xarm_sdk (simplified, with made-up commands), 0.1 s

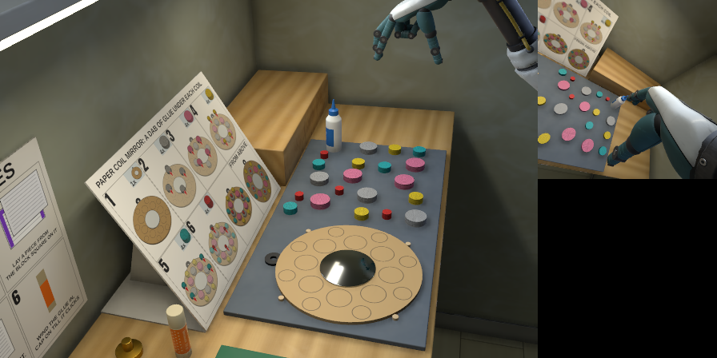R 485 -294 268, 0 0 -100, 100 0 0, 96, tips 15 -12 123, 23 106 124, 6 106 125, -10 40 69, -21 38 62. Base. Camera 232 803 684, 40 -75 -53, -90 -43 -7
arm.set_servo_cartesian([484.5, -294.2, 267.9, -179.9, -0.1, 90.0])
arm.set_gripper_position(850)
arm.move_thumb(15.0, -12.3, 123.0)
arm.move_index(23.2, 105.5, 124.3)
arm.move_middle(5.9, 106.1, 125.3)
arm.move_ring(-9.7, 39.8, 69.4)
arm.move_little(-21.3, 37.8, 62.3)
base.move(0.0, 0.0, 0.0)

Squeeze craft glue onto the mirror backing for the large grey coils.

arm.set_servo_cartesian([490.2, -299.8, 260.2, -180.8, -3.4, 88.5])
arm.move_thumb(14.9, -11.9, 123.1)
arm.move_index(23.2, 104.5, 124.3)
arm.move_middle(5.9, 105.1, 125.3)
arm.move_ring(-9.8, 40.6, 66.2)
arm.move_little(-20.6, 39.0, 60.0)
